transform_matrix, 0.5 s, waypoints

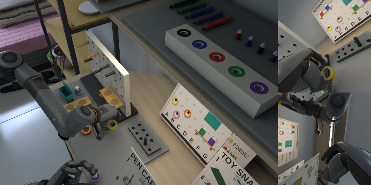R 488 -360 179, 79 -61 -1, 40 50 77, 27, tips 17 25 123, 26 69 125, 6 68 125, -13 40 67. L 645 -121 81, 11 16 -98, -91 -37 -17, 23, tips 16 -18 123, 26 -71 125, 6 -44 68, -13 -40 60. Camera 476 -727 921, 30 62 -73, 90 -44 0
right matrix: 0.462 0.400 0.791 0.488 0.612 0.502 -0.611 -0.360 -0.642 0.766 -0.013 0.179; gripper: 0.027; thumb: 0.017 0.025 0.123; index: 0.026 0.069 0.125; middle: 0.006 0.068 0.125; ring: -0.013 0.040 0.067
left matrix: 0.388 -0.915 0.115 0.645 -0.916 -0.368 0.160 -0.121 -0.104 -0.167 -0.980 0.081; gripper: 0.023; thumb: 0.016 -0.018 0.123; index: 0.026 -0.071 0.125; middle: 0.006 -0.044 0.068; ring: -0.013 -0.040 0.060

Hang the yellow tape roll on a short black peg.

right matrix: 0.455 0.393 0.799 0.488 0.617 0.508 -0.601 -0.359 -0.642 0.766 -0.012 0.179; thumb: 0.017 0.024 0.123; ring: -0.013 0.040 0.066
left matrix: 0.194 -0.936 0.294 0.624 -0.932 -0.083 0.353 -0.092 -0.306 -0.342 -0.889 0.105; gripper: 0.009; thumb: 0.018 -0.031 0.121; index: 0.025 -0.059 0.122; middle: 0.006 -0.045 0.063; ring: -0.013 -0.041 0.057
